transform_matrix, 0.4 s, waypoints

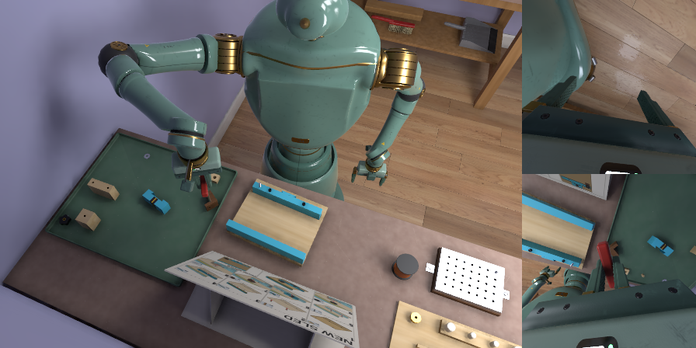R 477 -225 1024, -1 1 -100, 31 -95 -2, 15. L 21 302 416, 0 0 -100, 0 100 0, 110. Base. Camera 946 33 1871, -52 -12 -85, -17 99 -3
right matrix: 0.951 0.310 -0.013 0.477 0.310 -0.951 0.012 -0.225 -0.009 -0.016 -1.000 1.024; gripper: 0.015
left matrix: -1.000 -0.001 -0.001 0.021 -0.001 1.000 0.000 0.302 0.001 0.000 -1.000 0.416; gripper: 0.110
base: 0.000 0.000 0.000

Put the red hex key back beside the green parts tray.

right matrix: 0.717 0.697 -0.014 0.511 0.697 -0.717 -0.002 -0.367 -0.011 -0.008 -1.000 1.026; gripper: 0.000
